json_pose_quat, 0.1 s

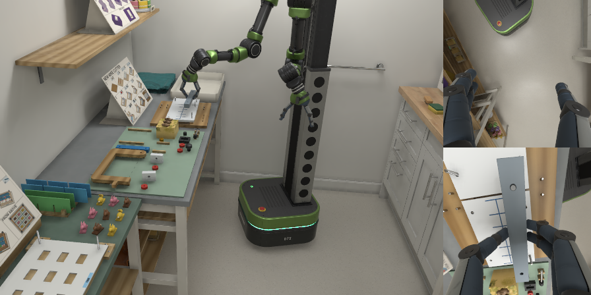R 584 -17 120, -3 0 -100, -96 29 3, 23, tips 0 -20 145, 12 20 146, -12 20 146. L 138 489 167, 0 -6 -100, -78 62 -4, 126, tips 0 75 145, 12 -74 147, -12 -74 147. Base. Camera 847 2204 949, -18 -87 -46, -98 18 3
{"right": {"position": [0.584, -0.017, 0.120], "rotation": [0.010, 0.597, -0.802, -0.010], "gripper": 0.023, "thumb": [0.000, -0.020, 0.145], "index": [0.012, 0.020, 0.146], "middle": [-0.012, 0.020, 0.146]}, "left": {"position": [0.138, 0.489, 0.167], "rotation": [0.015, 0.434, -0.900, 0.027], "gripper": 0.126, "thumb": [0.000, 0.075, 0.145], "index": [0.012, -0.074, 0.147], "middle": [-0.012, -0.074, 0.147]}, "base": [0.000, 0.000, 0.000]}

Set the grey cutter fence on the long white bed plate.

{"right": {"position": [0.574, 0.017, 0.118], "rotation": [0.013, 0.614, -0.789, -0.015], "gripper": 0.009, "thumb": [0.000, -0.001, 0.137], "index": [0.012, 0.004, 0.140], "middle": [-0.012, 0.002, 0.139]}, "left": {"position": [0.137, 0.488, 0.167], "rotation": [0.014, 0.434, -0.900, 0.027]}}
